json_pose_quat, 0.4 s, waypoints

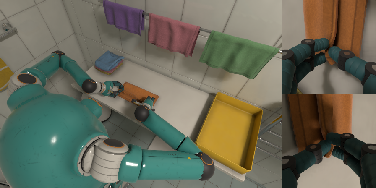R 431 -125 893, 66 28 -70, 72 3 69, 0, tips 0 -6 143, 12 4 144, -12 10 147. L 413 80 892, 69 -18 -70, -72 -4 -70, 0, tips 0 8 143, 12 -8 145, -12 -9 146. Base. Camera -12 -407 1667, 48 37 -79, 58 -81 -2
{"right": {"position": [0.431, -0.125, 0.893], "rotation": [0.172, 0.603, 0.697, 0.348], "gripper": 0.000, "thumb": [0.000, -0.006, 0.143], "index": [0.012, 0.004, 0.144], "middle": [-0.012, 0.010, 0.147]}, "left": {"position": [0.413, 0.080, 0.892], "rotation": [0.201, -0.642, 0.662, -0.330], "gripper": 0.000, "thumb": [0.000, 0.008, 0.143], "index": [0.012, -0.008, 0.145], "middle": [-0.012, -0.009, 0.146]}, "base": [0.000, 0.000, 0.000]}

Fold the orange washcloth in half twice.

{"right": {"position": [0.428, -0.128, 0.892], "rotation": [0.152, 0.612, 0.701, 0.333], "thumb": [0.000, 0.002, 0.140], "index": [0.012, 0.000, 0.142], "middle": [-0.012, -0.001, 0.142]}, "left": {"position": [0.410, 0.080, 0.891], "rotation": [0.184, -0.650, 0.668, -0.312], "thumb": [0.000, 0.001, 0.140], "index": [0.012, -0.003, 0.143], "middle": [-0.012, -0.002, 0.142]}}
